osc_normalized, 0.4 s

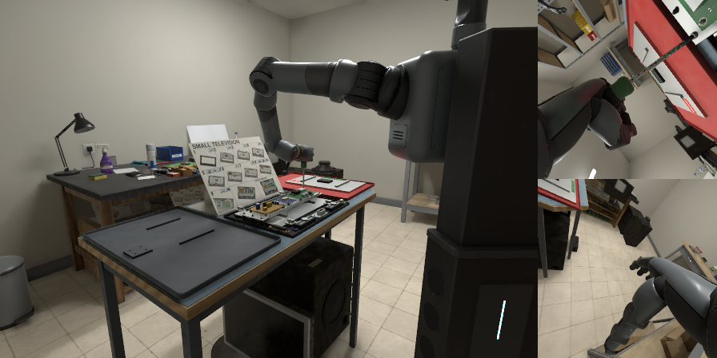R 469 -515 183, 0 0 -100, 98 21 0, 96, tips 17 -26 116, 31 121 114, 6 122 115, -20 122 111. L 656 327 178, 98 16 -11, -15 98 9, 0, tips 23 -35 94, 25 -43 67, 6 -38 67, -13 -34 58. Base. Camera -684 453 370, 98 2 -22, 1 -100 -1

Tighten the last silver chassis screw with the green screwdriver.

[0.000, 0.000, 0.000, 0.000, 0.000, 0.000, -1.00, 0.000, 0.000, 0.000, 0.000, 0.000, 0.000, 0.000, 0.000, 0.000, 0.000, 0.000, 0.000, -0.006, -0.119, -0.001, -0.004, 0.002, -0.459, 1.00, 0.000, 0.000, 0.000, 0.000, 0.000, 0.000, 0.000, 0.000, 0.000, 0.000, 0.000, 0.000, 0.000, 0.000, 0.000]
